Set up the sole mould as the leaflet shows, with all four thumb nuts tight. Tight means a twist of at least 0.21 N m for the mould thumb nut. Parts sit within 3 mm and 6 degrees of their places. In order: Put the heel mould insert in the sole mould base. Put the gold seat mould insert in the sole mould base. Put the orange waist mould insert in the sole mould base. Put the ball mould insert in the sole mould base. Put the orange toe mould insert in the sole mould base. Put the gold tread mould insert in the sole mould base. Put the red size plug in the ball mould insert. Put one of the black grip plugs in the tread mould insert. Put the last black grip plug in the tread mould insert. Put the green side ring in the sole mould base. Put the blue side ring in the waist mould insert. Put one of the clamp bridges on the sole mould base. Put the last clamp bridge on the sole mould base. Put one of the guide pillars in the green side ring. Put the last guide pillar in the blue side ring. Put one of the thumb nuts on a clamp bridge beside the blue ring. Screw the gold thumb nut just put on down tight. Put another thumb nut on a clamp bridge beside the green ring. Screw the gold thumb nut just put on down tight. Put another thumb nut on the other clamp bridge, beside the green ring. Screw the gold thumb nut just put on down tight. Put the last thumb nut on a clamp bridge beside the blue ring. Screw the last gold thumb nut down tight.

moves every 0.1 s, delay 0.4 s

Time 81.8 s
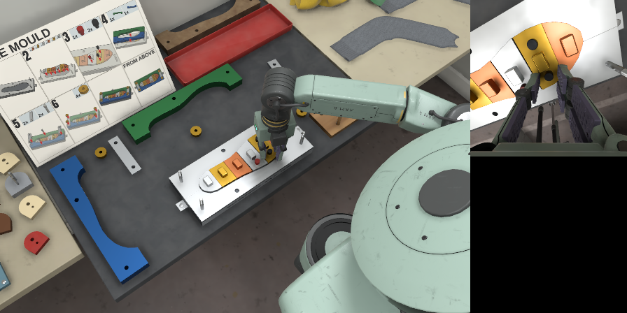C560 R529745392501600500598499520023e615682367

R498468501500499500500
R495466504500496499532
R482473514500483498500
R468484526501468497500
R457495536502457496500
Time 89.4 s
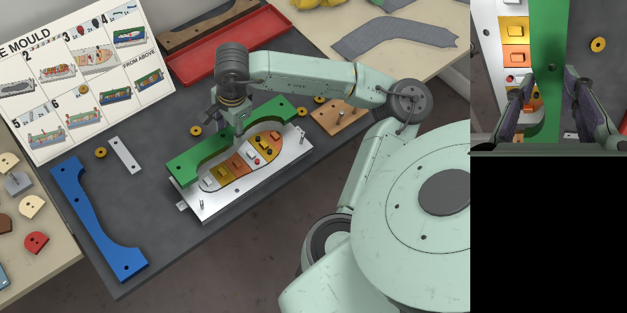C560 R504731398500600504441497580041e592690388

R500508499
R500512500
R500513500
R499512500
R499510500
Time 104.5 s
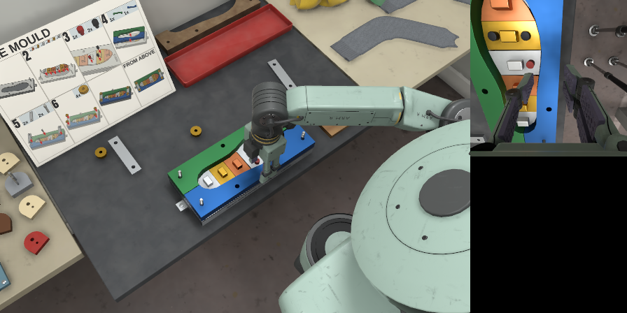C560 R522736378500600502560502420045e612679368

R513501564500469499500e493510511
R512503563501469499500e491503509
R512505565501468500500e487507513
R512509566501468500500e484502513
R513512566501469499500e481501514
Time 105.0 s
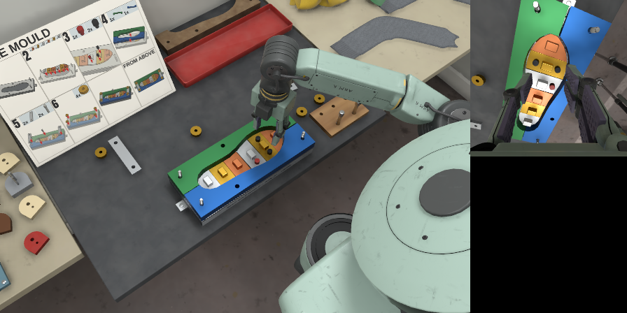C560 R527728398498600500582501443049e612687373

R514512562502470499500
R513515559502472500500
R512519554502474500500
R509521543502479499500
R506521531502485499500
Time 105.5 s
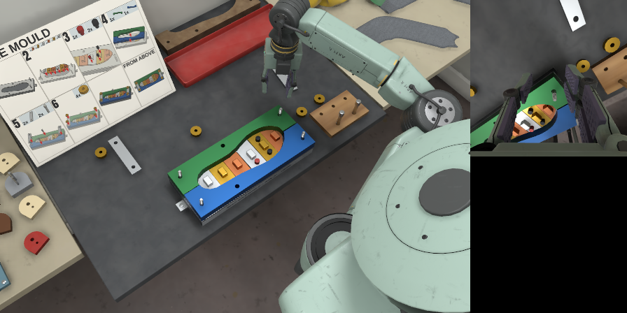C560 R534731432499600499600501498049e604689380

R503519519502491499500
R501515508501496499500
R500509503
hold
hold
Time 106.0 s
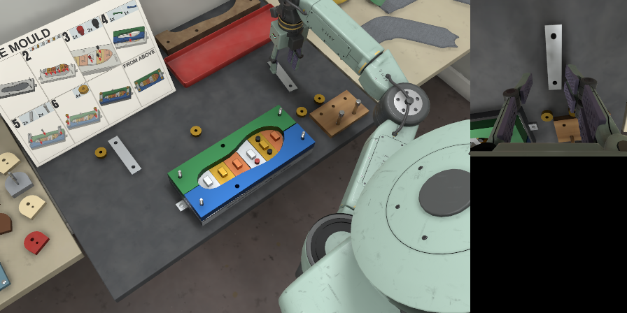C560 R541740459499600499591501542049e593696389

hold
R501508501
R501515501
R500518501
R499516501
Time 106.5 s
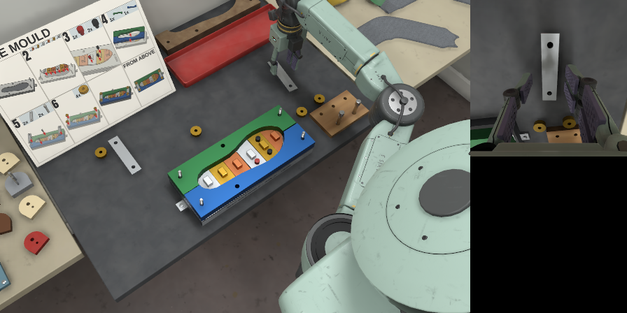C560 R541745463500600500588500547049e592698390

R500511500
R500506500500500501466
R500503500
hold
hold
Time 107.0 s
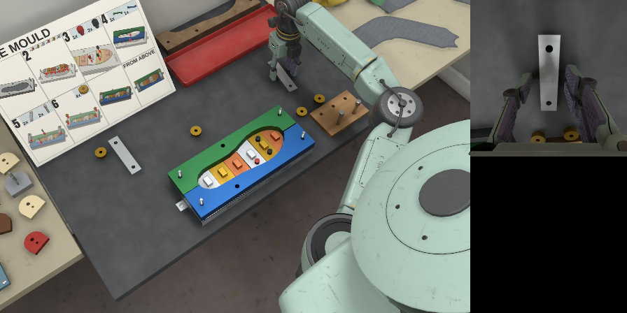C560 R541752463500600500588500547049e593701390

hold
hold
hold
hold
R500499500
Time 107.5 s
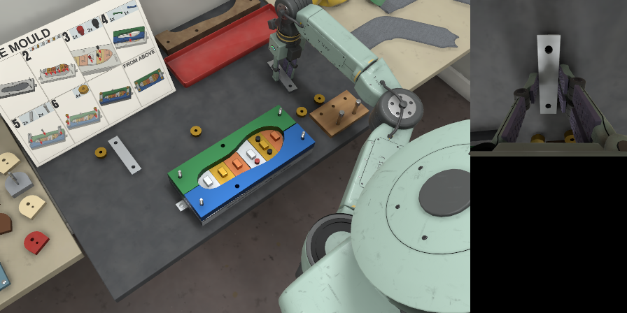C560 R541754463499600500588501547028e593702390

R500494500
R501487500
R501481500
R500479499
R500481499
R499486500
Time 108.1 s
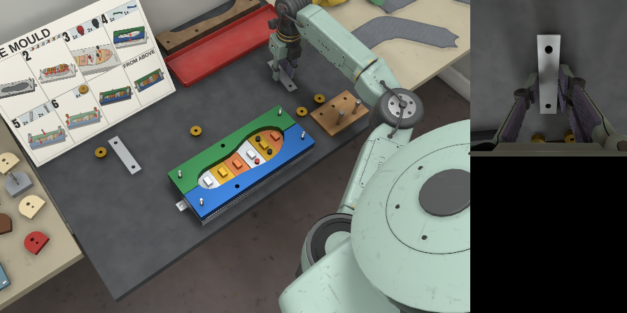C560 R541753463499600500588501547028e593702390

R500492500
R500497500
hold
hold
R501493491500499499500
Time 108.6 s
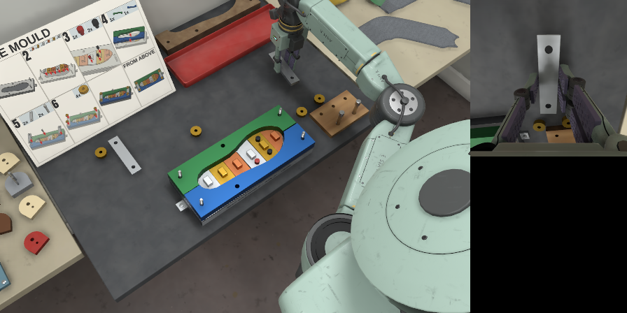C560 R541744463499600500588501547028e592698390

R501486480501498500500
R502479465501497500500
R503476452499496500500
R503475443499496500500
R503477437499495500500e532477469
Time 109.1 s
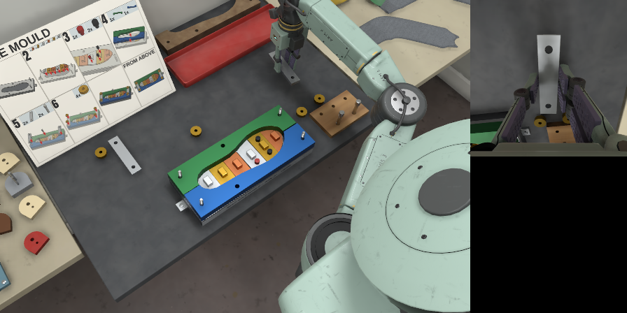C560 R541742461500600500588500548028e593697389

R503482438498495500500e528477469
R503487443498496500500
R503495451498496500500
R502503461
R501509475499498501500
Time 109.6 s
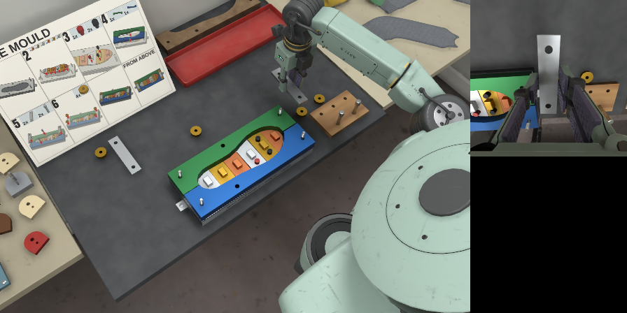C560 R542730432500600502584499555028e609688376

R501511488
R501506496
R500501499499500500500
hold
hold
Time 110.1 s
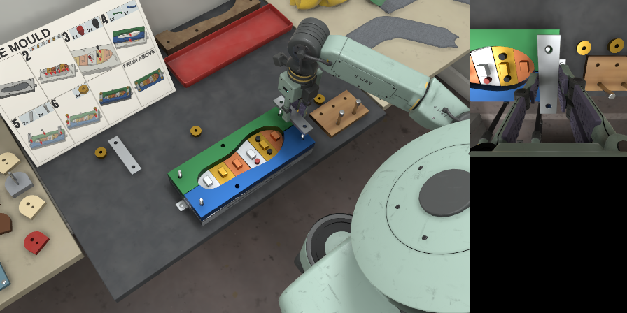C560 R543730411500600501580500559028e619686365

R500502501
R501504501
R501504500
R500503500
hold
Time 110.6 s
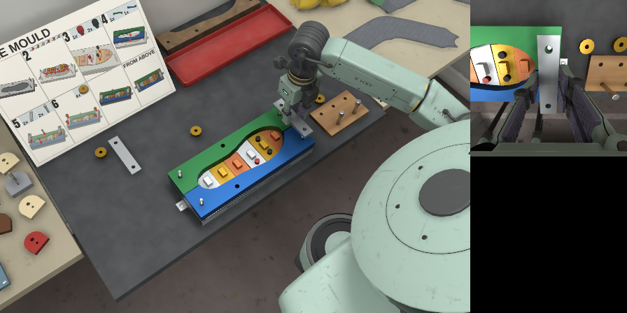C560 R543732411500600500580500559028e619687365

R500501500
hold
R500500501
R499501501
hold
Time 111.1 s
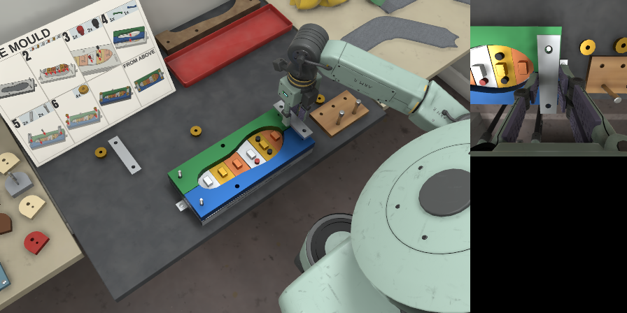C560 R543734411500600500580500559028e619688365

R500500500
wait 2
R500504500
R500509500
R500511500
R500510500
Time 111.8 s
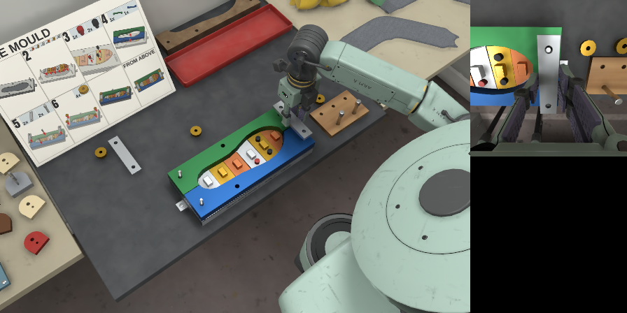C560 R543734411500600500580500559028e619688365

R500507500
R500504500
R500502500
hold
hold
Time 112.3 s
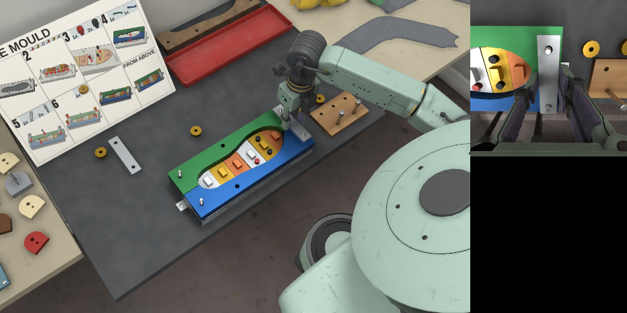C560 R543739411500600500580500560028e620690366

R500501500500500500514
hold
hold
hold
hold
hold
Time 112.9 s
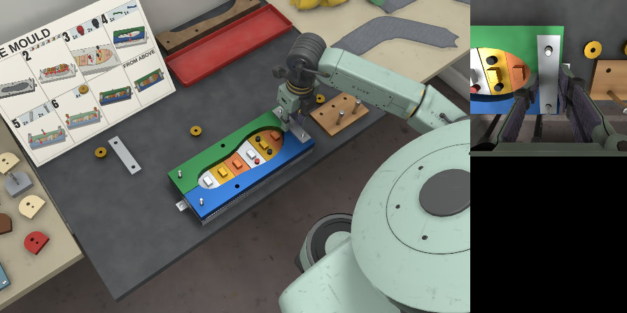C560 R543740411500600500580500559028e620691366

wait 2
R500490500
R498480500
R488476497
R475479494500500500506
R458484492
